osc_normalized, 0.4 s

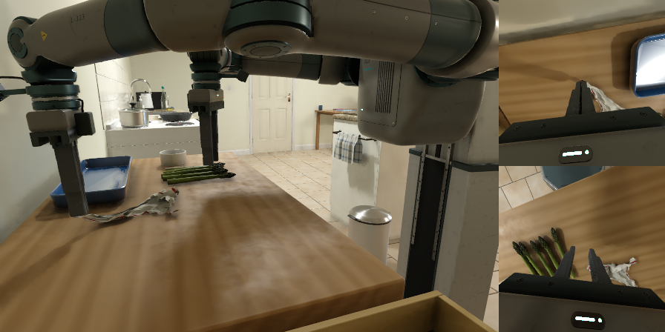R 560 21 77, 0 -1 -100, 27 96 -1, 34. L 782 241 49, -3 -1 -100, 20 -98 0, 2. Base. Camera 539 742 235, -10 -96 -24, -99 11 -2

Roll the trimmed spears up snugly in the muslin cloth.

[0.110, 0.253, 0.014, 0.001, -0.004, -0.360, 0.47, 0.000, 0.000, 0.000, 0.000, 0.000, 0.000, 1.00, 0.000, 0.000, 0.000]
